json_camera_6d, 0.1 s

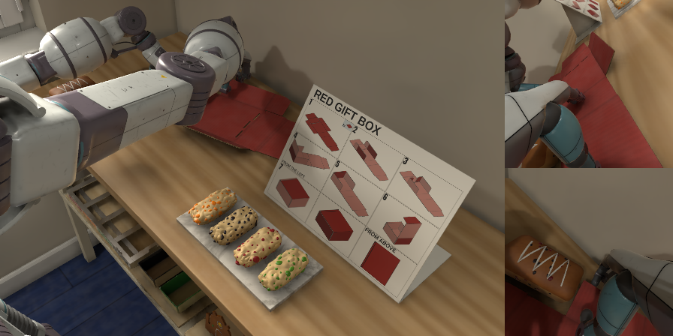R -54 -253 1620, -6 79 61, 53 -49 69, 30, tips 24 23 134, 24 93 136, 8 54 93. L -245 -228 1597, 5 61 79, -90 -32 30, 119, tips 17 15 151, 32 -149 145, 5 -160 147. Base. Camera 938, 0 -73 -68
{"right": {"position": [-0.054, -0.253, 1.620], "rotation": [-0.845, -0.367, 0.389, 0.531, -0.492, 0.690], "gripper": 0.030, "thumb": [0.024, 0.023, 0.134], "index": [0.024, 0.093, 0.136], "middle": [0.008, 0.054, 0.093]}, "left": {"position": [-0.245, -0.228, 1.597], "rotation": [-0.443, 0.726, -0.526, -0.895, -0.325, 0.305], "gripper": 0.119, "thumb": [0.017, 0.015, 0.151], "index": [0.032, -0.149, 0.145], "middle": [0.005, -0.160, 0.147]}, "base": [0.000, 0.000, 0.000]}

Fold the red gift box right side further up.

{"right": {"position": [-0.056, -0.242, 1.626], "rotation": [-0.845, -0.363, 0.392, 0.531, -0.485, 0.695], "gripper": 0.030, "thumb": [0.024, 0.023, 0.135], "index": [0.024, 0.093, 0.136], "middle": [0.008, 0.054, 0.093]}, "left": {"position": [-0.245, -0.218, 1.607], "rotation": [-0.445, 0.721, -0.531, -0.895, -0.337, 0.293], "gripper": 0.119, "thumb": [0.019, 0.015, 0.151], "index": [0.033, -0.155, 0.141], "middle": [0.008, -0.155, 0.150]}, "base": [0.000, 0.000, 0.000]}
